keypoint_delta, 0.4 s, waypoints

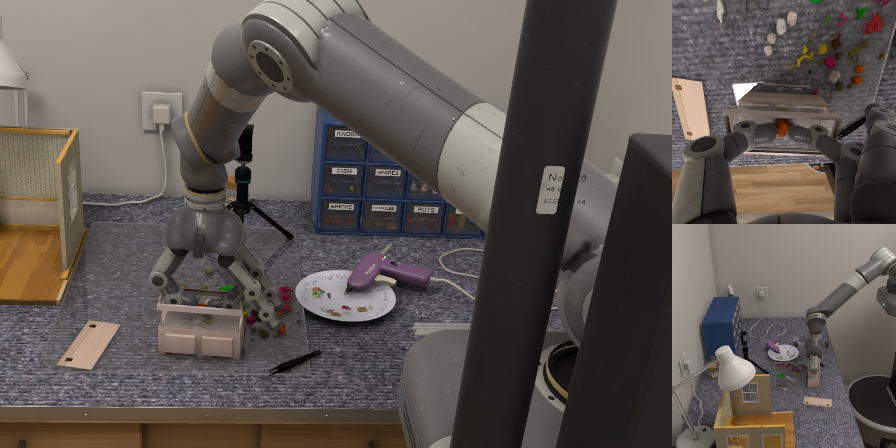R -149 695 1132, 0 100 -1, 100 0 -2, 12, tips 0 -21 158, 30 110 169, 0 15 161, -30 110 168. Camera 767, 3 43 90, 100 -8 0

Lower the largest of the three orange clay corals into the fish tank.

R501500499494500503503500502t500498500i500500500m500502500r500500500
